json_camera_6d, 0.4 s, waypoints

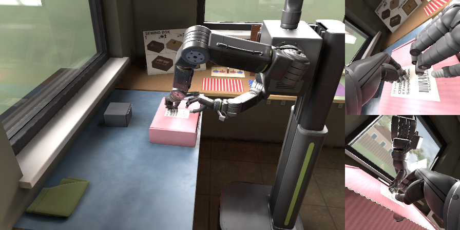R 80 -30 1277, -80 42 43, -55 -79 -27, 15, tips 13 25 104, 18 53 105, 3 53 105, -11 54 102, -23 56 92. L 14 -22 1305, -1 82 57, 31 54 -78, 0, tips 11 -56 95, 17 -32 101, 3 -38 101, -10 -40 101, -23 -44 91. Base. Camera 753, -1 -85 -52
{"right": {"position": [0.080, -0.030, 1.277], "rotation": [-0.225, 0.450, -0.864, -0.555, -0.789, -0.266], "gripper": 0.015, "thumb": [0.013, 0.025, 0.104], "index": [0.018, 0.053, 0.105], "middle": [0.003, 0.053, 0.105], "ring": [-0.011, 0.054, 0.102], "little": [-0.023, 0.056, 0.092]}, "left": {"position": [0.014, -0.022, 1.305], "rotation": [0.951, -0.168, 0.259, 0.309, 0.542, -0.782], "gripper": 0.000, "thumb": [0.011, -0.056, 0.095], "index": [0.017, -0.032, 0.101], "middle": [0.003, -0.038, 0.101], "ring": [-0.010, -0.040, 0.101], "little": [-0.023, -0.044, 0.091]}, "base": [0.000, 0.000, 0.000]}

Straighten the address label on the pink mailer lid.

{"right": {"position": [0.113, -0.029, 1.270], "rotation": [-0.225, 0.455, -0.862, -0.546, -0.791, -0.275], "gripper": 0.016, "thumb": [0.012, 0.025, 0.104], "index": [0.016, 0.053, 0.105], "middle": [0.003, 0.052, 0.104], "ring": [-0.011, 0.054, 0.102], "little": [-0.024, 0.056, 0.092]}, "left": {"position": [0.015, -0.015, 1.307], "rotation": [0.951, -0.178, 0.252, 0.308, 0.539, -0.784], "gripper": 0.001, "thumb": [0.017, -0.070, 0.085], "index": [0.015, -0.022, 0.095], "middle": [0.004, -0.036, 0.100], "ring": [-0.010, -0.042, 0.102], "little": [-0.023, -0.044, 0.091]}, "base": [0.000, 0.000, 0.000]}
